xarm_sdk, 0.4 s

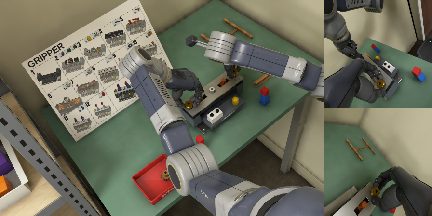R 572 -153 115, 0 0 -100, 37 -93 0, 19, tips 14 29 124, 25 63 126, 6 63 126, -10 42 57, -22 42 51. L 573 27 115, 1 0 -100, 34 94 0, 18, tips 16 -29 125, 25 -62 126, 6 -62 125, -10 -41 57, -22 -41 52. Base. Camera 37 369 940, 55 -26 -79, -60 -79 -16
right.set_servo_cartesian([571.5, -153.1, 114.5, -180.0, -0.3, 21.6])
right.set_gripper_position(166)
right.move_thumb(14.0, 28.9, 124.2)
right.move_index(24.7, 62.6, 125.5)
right.move_middle(6.1, 62.8, 125.6)
right.move_ring(-10.2, 41.5, 56.6)
right.move_little(-22.1, 42.4, 51.4)
left.set_servo_cartesian([572.6, 26.5, 114.5, -179.9, 0.4, 159.9])
left.set_gripper_position(163)
left.move_thumb(15.8, -28.8, 124.6)
left.move_index(24.8, -62.4, 126.3)
left.move_middle(5.5, -62.1, 125.4)
left.move_ring(-9.9, -41.4, 56.8)
left.move_little(-21.7, -40.7, 51.7)
base.move(0.0, 0.0, 0.0)

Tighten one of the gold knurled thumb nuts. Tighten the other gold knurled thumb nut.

right.set_servo_cartesian([570.9, -152.2, 113.9, -179.9, -0.2, 36.2])
right.set_gripper_position(269)
right.move_thumb(14.8, 22.6, 124.2)
right.move_index(24.8, 70.0, 125.6)
right.move_middle(6.0, 70.3, 125.8)
right.move_ring(-10.4, 40.5, 58.6)
right.move_little(-22.0, 41.4, 53.3)
left.set_servo_cartesian([572.4, 28.3, 114.5, -179.8, 0.3, 174.3])
left.set_gripper_position(280)
left.move_thumb(14.6, -21.2, 124.4)
left.move_index(25.1, -71.6, 124.9)
left.move_middle(5.5, -70.5, 125.1)
left.move_ring(-9.9, -40.5, 59.1)
left.move_little(-21.6, -39.7, 52.7)
base.move(0.1, 0.1, 0.0)
